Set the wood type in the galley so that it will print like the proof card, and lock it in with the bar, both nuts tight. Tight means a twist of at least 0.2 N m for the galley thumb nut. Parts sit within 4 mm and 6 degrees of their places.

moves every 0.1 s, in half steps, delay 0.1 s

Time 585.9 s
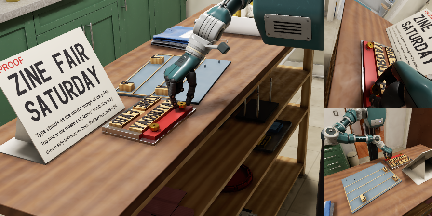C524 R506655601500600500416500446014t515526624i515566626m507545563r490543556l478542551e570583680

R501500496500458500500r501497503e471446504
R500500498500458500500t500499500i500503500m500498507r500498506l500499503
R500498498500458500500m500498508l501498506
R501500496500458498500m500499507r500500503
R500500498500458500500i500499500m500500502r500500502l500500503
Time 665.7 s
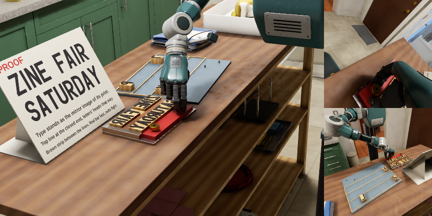C524 R506656601500600500491500400030t515524625i524569625m506570625r490540566l479539559e555569677

hold
hold
Rt500507500i500495500m500494500
Rt500511500i500490500m500489500
Rt501506499i500498500m500498499
Rt502516495i499495498m500495497r500501498l500500498
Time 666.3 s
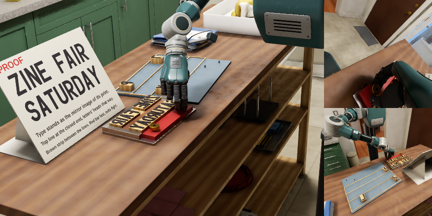C524 R506656601500600500492500400021t514528625i524564626m506564626r490540566l479539559e555569677

Rt504530487i498489495m499489493r500500497
Rt505536483i497484494m499484493r500500497l500500497
Rr500500497
Rt505535484i497483494m500483493r500500497l501500498
Rr500500497l501501498
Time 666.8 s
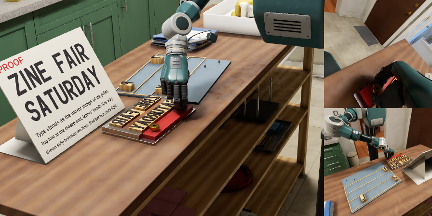C524 R506656602500600500492500400017t514532624i523564624m505564624r490540562l479540556e555569677

Rt506535483r500500497l500501498
Rl500500498
R499498496500504500500r500501497l500500498
R501498496500516500500
R501498496500528500500e507482506
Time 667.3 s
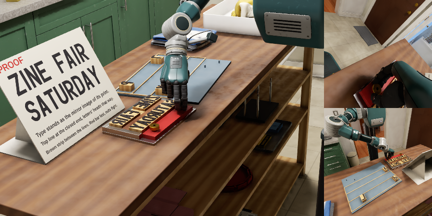C524 R506656602500600500488500401017t513531624i523563625m506564625r490541558l479540552e555569677

R501498496500524500500r500501499l500501499
hold
hold
Rt508535483r499501499l500501499
hold
R501500496502508500500
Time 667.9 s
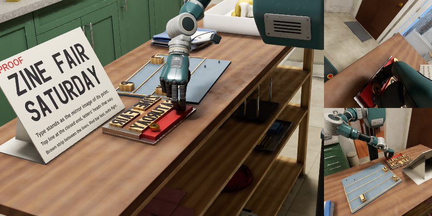C524 R506656602500600499478500403017t512532624i523564625m506563625r490542556l478542551e555567678

R503500497502524500500
R503498495500528500500e509492504
hold
Rt511535483i497483493r500501500
hold
